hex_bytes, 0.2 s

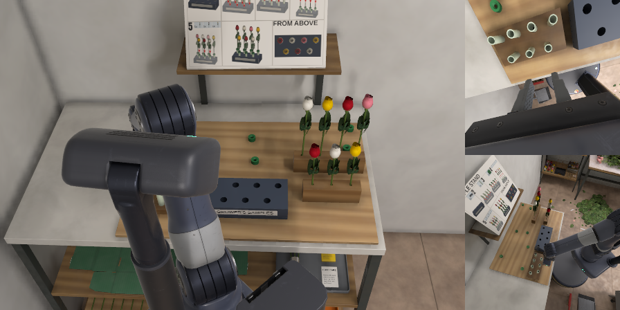R -250 1021 909, 0 100 0, 100 0 -6, 34. Base. Camera 2014, -3 72 69, 100 5 0

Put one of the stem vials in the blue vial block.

8B187A8E7800800800B0F800800800
